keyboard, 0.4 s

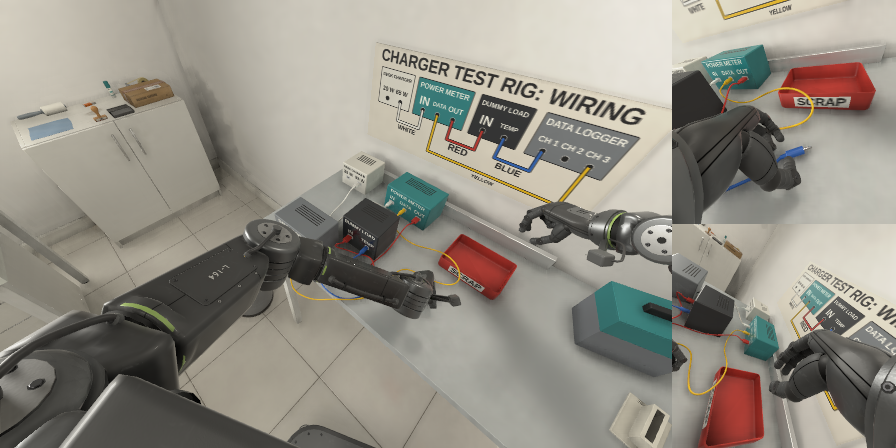R 408 419 360, -11 96 26, -28 -28 92, 16, tips 12 25 105, 20 53 105, 5 53 105, -8 34 55, -18 33 50. L 255 633 332, 46 89 -8, -17 0 -99, 14, tips 14 -21 90, 14 -58 92, 5 -36 63, -8 -34 56, -18 -33 50. Base. Head 18 47. Camera 660, 0 73 68, 100 0 0

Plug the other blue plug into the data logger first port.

R> w1 L> d3 f4 w2 e2
